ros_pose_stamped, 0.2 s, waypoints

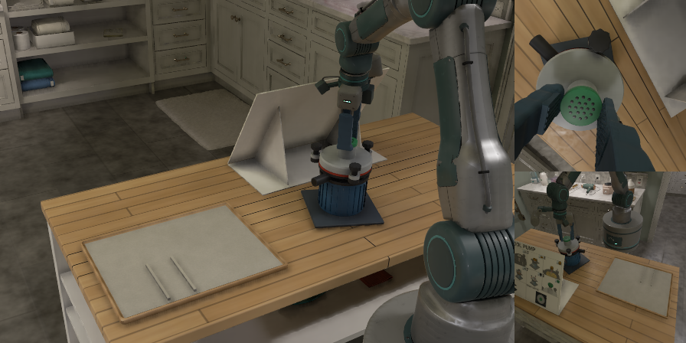R 584 -121 193, 10 -10 -99, 71 -69 14, 43. Camera -511 624 805, 80 -37 -48, -41 -91 2
pose: {position: {x: 0.5839, y: -0.1211, z: 0.1931}, orientation: {x: 0.919, y: 0.388, z: 0.025, w: 0.064}}
gripper: {position: 0.0431}

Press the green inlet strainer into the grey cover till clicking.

pose: {position: {x: 0.5837, y: -0.1207, z: 0.1945}, orientation: {x: 0.919, y: 0.387, z: 0.026, w: 0.064}}
gripper: {position: 0.0336}
